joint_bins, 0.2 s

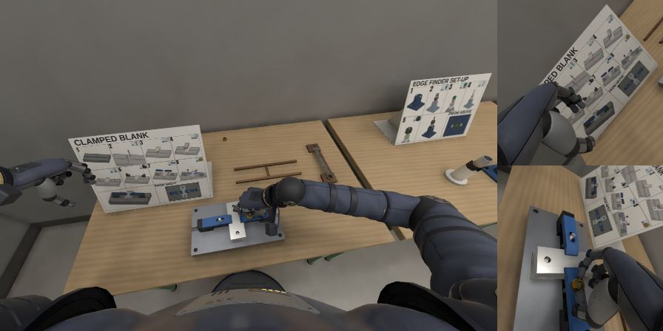R joints 45 38 -80 120 45 -56 13, 355 -10 81, -4 -2 -100, 37 93 -3, 9, tips 13 30 106, 24 64 108, 6 44 72, -10 41 64, -22 40 58. L joints 99 116 -99 132 83 -56 8, 351 430 273, 0 0 -100, -98 18 0, 49, tips 15 -15 124, 24 -78 125, 6 -79 125, -10 -40 66, -21 -39 60. Torso joints 838. Base. Camera 124 -1 680, 59 -1 -80, -1 -100 0

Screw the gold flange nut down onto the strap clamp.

128 128 128 128 128 128 128 9 126 130 128 129 126 127 128 128 128 128 128 128 128 128 128 128 128 128 128 128 128 128 130 128 128 128 128 128 128 128 128 128 128 128 128 128 128 128 128 128 128 128
